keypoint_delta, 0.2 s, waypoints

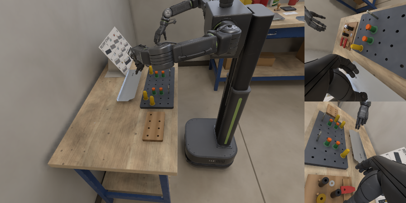R 16 557 1304, 0 100 0, -67 0 -74, 81, tips 13 -10 103, 18 89 104, 3 90 105, -11 90 102, -24 88 86. L -158 588 941, -44 90 2, -35 -15 -92, 41, tips 12 -13 105, 20 -66 105, 6 -66 105, -8 -34 56, -18 -32 50. Base. Camera 1593, -8 68 73, 99 11 0

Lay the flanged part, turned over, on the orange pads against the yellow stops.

R500500499500499501500501501t500500500i500500500l500500500 L498520512470482511509507491t500500500l500500500 B500500500
